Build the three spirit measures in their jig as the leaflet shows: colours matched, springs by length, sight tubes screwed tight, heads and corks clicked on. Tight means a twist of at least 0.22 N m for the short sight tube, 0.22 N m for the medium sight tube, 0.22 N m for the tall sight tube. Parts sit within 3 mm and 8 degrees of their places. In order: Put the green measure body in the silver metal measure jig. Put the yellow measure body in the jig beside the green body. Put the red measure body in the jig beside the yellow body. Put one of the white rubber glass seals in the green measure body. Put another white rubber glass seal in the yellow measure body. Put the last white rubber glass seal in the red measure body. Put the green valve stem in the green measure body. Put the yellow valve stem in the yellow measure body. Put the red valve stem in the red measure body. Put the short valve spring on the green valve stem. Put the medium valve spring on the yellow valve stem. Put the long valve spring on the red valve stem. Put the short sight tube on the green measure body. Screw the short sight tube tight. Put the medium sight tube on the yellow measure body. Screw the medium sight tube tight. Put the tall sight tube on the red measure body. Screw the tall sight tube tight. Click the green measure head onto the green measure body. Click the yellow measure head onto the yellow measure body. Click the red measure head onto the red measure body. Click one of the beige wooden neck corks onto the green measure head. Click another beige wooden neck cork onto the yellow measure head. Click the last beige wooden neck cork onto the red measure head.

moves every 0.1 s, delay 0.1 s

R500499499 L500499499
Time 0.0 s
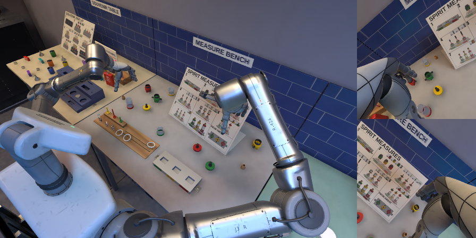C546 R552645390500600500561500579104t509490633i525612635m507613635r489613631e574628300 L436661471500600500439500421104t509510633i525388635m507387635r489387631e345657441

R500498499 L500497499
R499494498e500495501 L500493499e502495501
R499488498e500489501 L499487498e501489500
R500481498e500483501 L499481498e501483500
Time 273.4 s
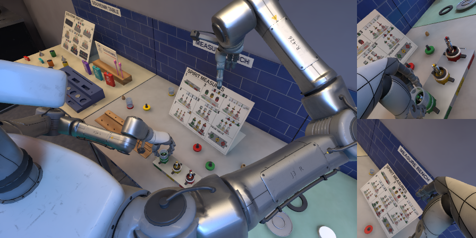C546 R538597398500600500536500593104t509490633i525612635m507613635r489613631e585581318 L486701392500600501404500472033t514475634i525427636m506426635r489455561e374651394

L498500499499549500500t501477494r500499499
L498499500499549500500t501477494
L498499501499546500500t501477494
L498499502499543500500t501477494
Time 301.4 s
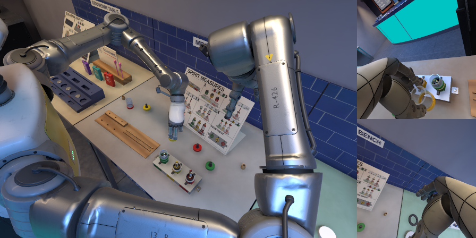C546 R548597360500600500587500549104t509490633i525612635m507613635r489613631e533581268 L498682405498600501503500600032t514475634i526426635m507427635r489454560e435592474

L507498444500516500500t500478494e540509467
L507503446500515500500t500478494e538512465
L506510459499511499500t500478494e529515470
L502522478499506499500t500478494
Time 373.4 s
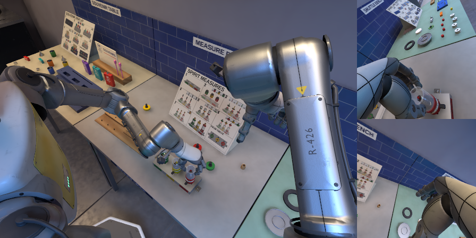C546 R552597340500600500587500549104t509490633i525612635m507613635r489613631e537582248 L516693366501600502403500523033t515474634i526426635m507425635r489453560e430654434

L498500502498552501500t499479494
L498500503498552501500t499479494
L499500504499552501500t499479494
L499500503499551501500t499479495
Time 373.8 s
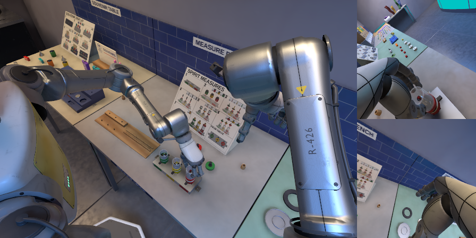C546 R552597340500600500587500549104t509490633i525612635m507613635r489613631e537582248 L516693366502600501444500583033t515474634i526426635m507425635r489453560e438630446

L499500502499552501500t499480495
L498500500499552501500t499480495m500510497
L498500500500553501500t499479494
L499500501500553501500t499479494
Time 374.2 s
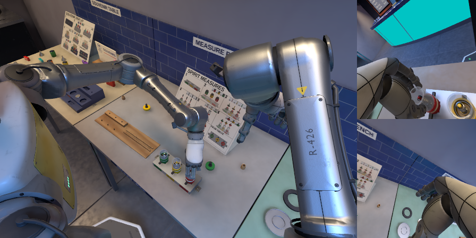C546 R552597339500600500587500549104t509490633i525612635m507613635r489613631e537582248 L516693367503600499514501599033t514474634i526426635m507425635r489453560e452619439

L499500501501553502500t499479494
L499500500501553501500t499479494e536495451
L499500499501552501500t499479494
L499500500502552500500t499479494
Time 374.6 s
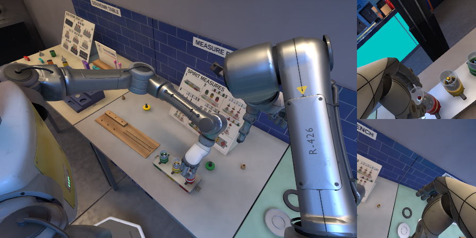C546 R552597340500600500587500549104t509490633i525612635m507613635r489613631e537582248 L516693367501600497577501563033t515474634i526426635m507425635r489453560e465619422

L499500500502553500500t499479494e524487458
L499500500501553500500t499479494e522481462
L499500500501552500500t499479495
L499500499501552500500t499479495e513483476
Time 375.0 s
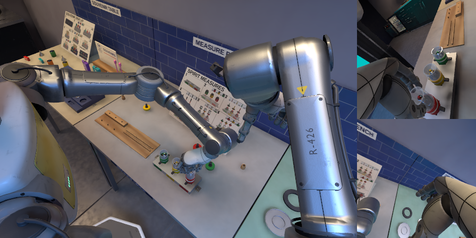C546 R552597340500600500587500549104t509490633i525612635m507613635r489613631e537582248 L516694367499600497600500495033t515474634i526426635m507425635r489453560e474614407

L499500500502540500500t498479494e510480482
L499500501502520500500t499479494
L498500500t498479494
L498500500500501500500t498479494
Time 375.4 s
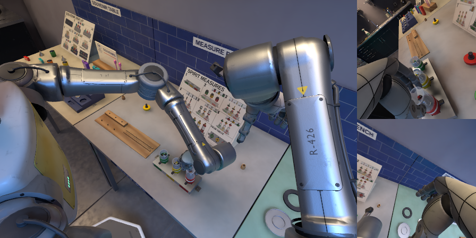C546 R552597339500600500587500549104t509490633i525612635m507613635r489613631e537582248 L517694367498600499583501444033t514475634i526426635m507425635r489453560e478607401

Lt498479495
Lt498480495
Lt499490498i499505499m500505499
Lt500500499i500499500m500500501
Lt500501500m500499500
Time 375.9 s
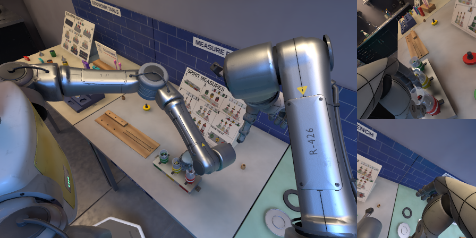C546 R552597340500600500587500549104t509490633i525612635m507613635r489613631e537582248 L517694367498600499583501444034t514475634i526426635m507424635r489453560e478607401

Li500499500
Li500499500m500499499
Lt500501500i500498500m500498500
Lt499504500i500494500m500494500r500501501
Lt499508500i500491500m500492500r500502505
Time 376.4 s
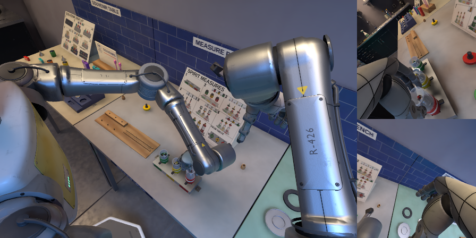C546 R552597340500600500587500549104t509490633i525612635m507613635r489613631e537582248 L517694367498600499583501444039t514478634i526424635m507422635r489453560e478607401

Lt499506500m500495500r500503507
Lt500502500r500502507
Lr500501506
hold
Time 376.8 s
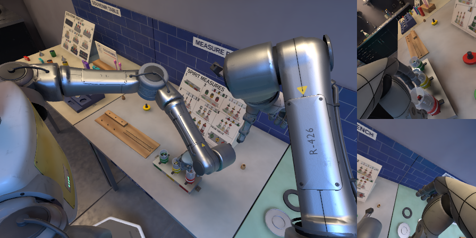C546 R552597340500600500587500549104t509490633i525612635m507613635r489613631e537582248 L516694367498600499583501444052t513484634i526415635m507416635r489456568e478607401

hold
L497499500500500499500r500500501
L497499500501486499500
L497499501501465499500e497506505
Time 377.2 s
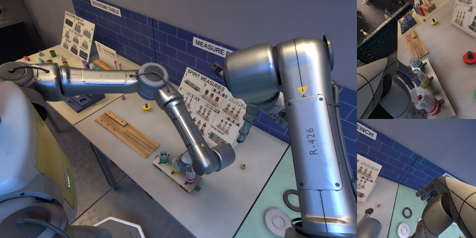C546 R552597340500600500587500549104t509490633i525612635m507613635r489613631e537582248 L516694367499600500583501445051t513483634i526415635m507416635r489456571e478607401

L498499501500450499500
L498499501499445500500e492508519
L498499501499445500500
L498499501499445500500e484505533
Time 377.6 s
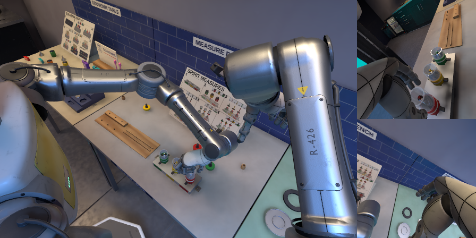C546 R552597340500600500587500549104t509490633i525612635m507613635r489613631e537582248 L516694366500600500599500511051t513483634i526415635m507416635r489456571e476609407

L498499501499445500500
L498499501499444500500e475501543
L498499500499444499500
L498499500499445499500e469495544
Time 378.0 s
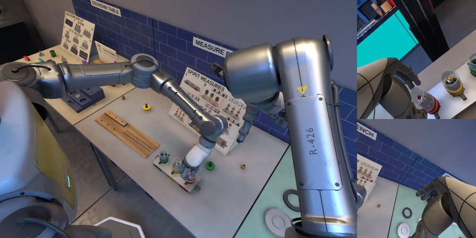C546 R552597340500600500587500549104t509490633i525612635m507613635r489613631e537582248 L516694366500600501562499578051t513483634i526415635m507416635r489456571e468610422

L498499501498445499500e472488539
L499499501499446499500
L498498500499453499500e489467518
L498498499498466498500e497463507
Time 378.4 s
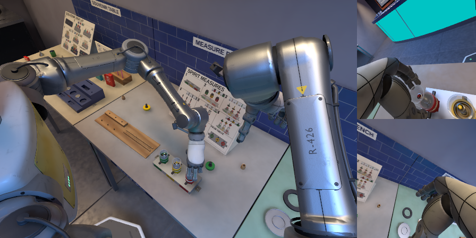C546 R552597340500600500587500549104t509490633i525612635m507613635r489613631e537582248 L516694367499600502490498600051t513483634i526415635m507416635r489456571e457604438

L498498500499474498500
L497499499499478499500e494496507
L495500497499479500500e477534520
L495501499499472499500e462567526
